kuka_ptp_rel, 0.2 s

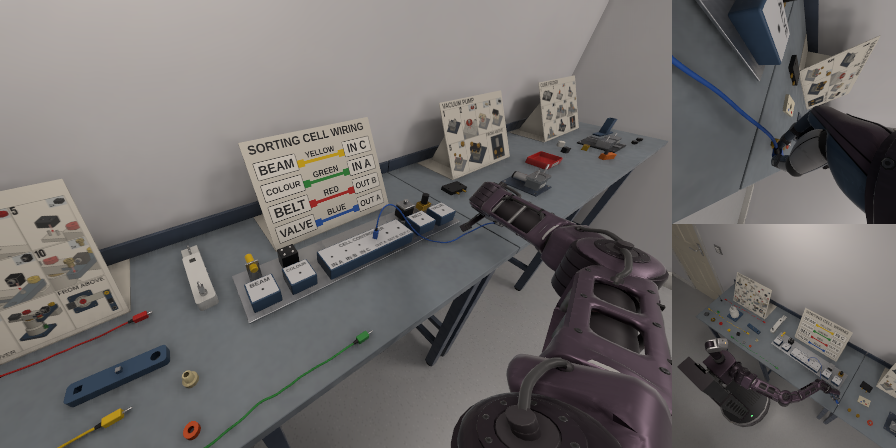R joints 47 80 -54 61 33 -56 18, 387 -733 60, -38 -59 -71, 84 -54 0, 2, tips 11 29 104, 15 48 106, 5 38 53, -8 36 47, -18 35 42. Torso joints 570. Base. Head -30 38. Camera 127 -47 504, 68 -40 -62, -51 -86 0

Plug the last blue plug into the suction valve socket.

PTP_REL {A1 -0.33, A2 0.64, A3 -0.07, A4 0.92, A5 0.16, A6 -0.12, A7 0.56}
GRIP(0.0)
SET_thumb({thumb_x 1.1, thumb_y 0.2, thumb_z -0.1})
SET_index({index_x -0.7, index_y 2.1, index_z 1.6})
SET_base({forward 17.3, left -3.0, turn_left -0.59})
